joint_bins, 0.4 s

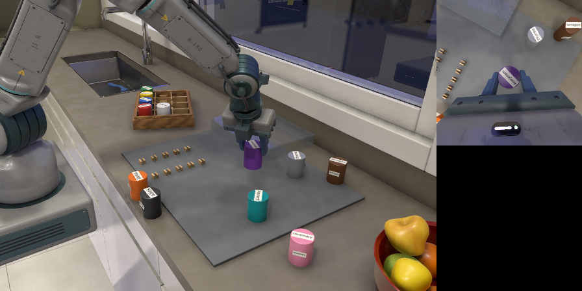R joints 59 32 35 109 9 32 -69, 545 -208 128, 36 22 -91, 52 -85 0, 45. Torso joints 613. Base. Camera 12 -847 563, 49 74 -46, 83 -56 0

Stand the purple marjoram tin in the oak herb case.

98 105 128 152 135 109 165 81 128 128 128 128
